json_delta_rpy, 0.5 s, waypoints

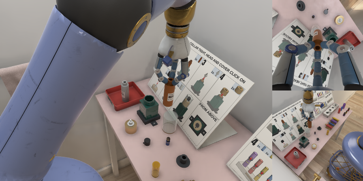R 496 240 264, 0 0 -100, -33 94 0, 16, tips 0 -16 146, 14 9 146, -13 8 146. Base. Camera 223 -201 641, 26 72 -64, 94 -34 -1

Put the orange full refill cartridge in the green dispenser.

{"arm": {"position": {"x": -22.4, "y": 94.3, "z": -7.0}, "rotation": {"roll": 0.1, "pitch": 0.3, "yaw": 0.5}, "grip": 0.01, "thumb": {"thumb_x": 0.0, "thumb_y": 9.6, "thumb_z": -4.3}, "index": {"index_x": -11.2, "index_y": -6.7, "index_z": -5.9}, "middle": {"middle_x": 11.6, "middle_y": -6.4, "middle_z": -6.8}}, "base": {"forward": 0.2, "left": 0.5, "turn_left": 0.0}}
